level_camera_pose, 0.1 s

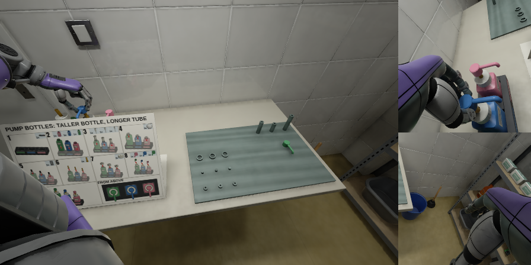R 542 151 -27, 0 100 0, 60 0 80, 96, tips 15 -12 123, 21 106 124, 4 106 125, -13 107 122. L -448 362 484, 1 100 -2, -84 -1 -54, 17, tips 15 -29 124, 23 -63 125, 5 -60 125, -10 -43 56. Base. Head 37 46. Camera 559, 0 72 70, 100 0 0
R636538243500600500560500580096t500500500i500500500m500500500r500500500 L388591371501600498416499446017t500500500i500500500m500500500r500500500 B500500500 E500500

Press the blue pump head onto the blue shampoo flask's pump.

R635538243 L388593371501600498416499446002t503477492i498513495m500510496r500501501
